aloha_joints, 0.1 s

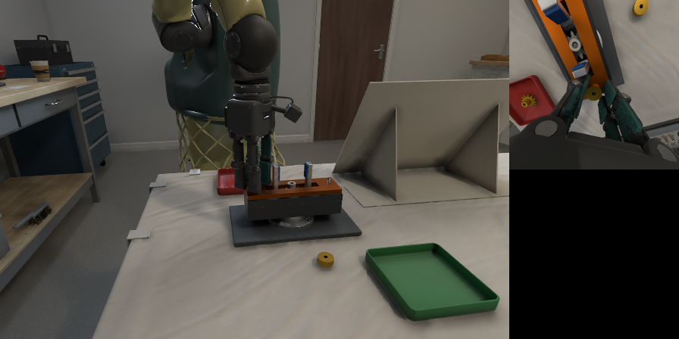R joints 139 12 1 114 -24 -26 164, 668 -290 106, 0 0 -100, 50 -87 0, 28. Torso joints 591. Base. Camera 1126 -552 334, -80 47 -37, 51 86 -1
[2.420, 0.216, 0.017, 1.997, -0.416, -0.446, 2.866, 0.25, 0.591, 0.000, 0.000, 0.000]

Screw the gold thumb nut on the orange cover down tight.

[2.420, 0.210, 0.014, 1.997, -0.401, -0.443, 2.758, 0.25, 0.592, 0.000, 0.000, 0.000]
